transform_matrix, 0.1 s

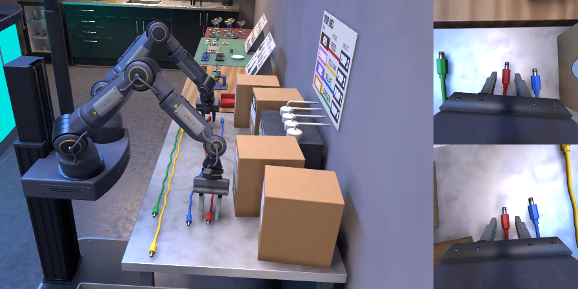R 541 -351 15, -3 -42 -90, -100 7 0, 40. L 492 424 15, 5 42 -91, 99 -11 0, 39. Base. Camera 580 -1331 779, -2 89 -46, 100 4 4
right matrix: -0.060 -0.998 -0.027 0.541 -0.903 0.066 -0.425 -0.351 0.426 -0.001 -0.905 0.015; gripper: 0.040
left matrix: 0.105 0.993 0.045 0.492 0.899 -0.114 0.423 0.424 0.425 -0.004 -0.905 0.015; gripper: 0.039
base: 0.000 0.000 0.000

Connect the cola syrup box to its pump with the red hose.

right matrix: -0.060 -0.998 -0.026 0.541 -0.903 0.066 -0.424 -0.352 0.425 -0.002 -0.905 0.015; gripper: 0.000
left matrix: 0.106 0.993 0.046 0.492 0.899 -0.116 0.423 0.423 0.425 -0.003 -0.905 0.014; gripper: 0.000
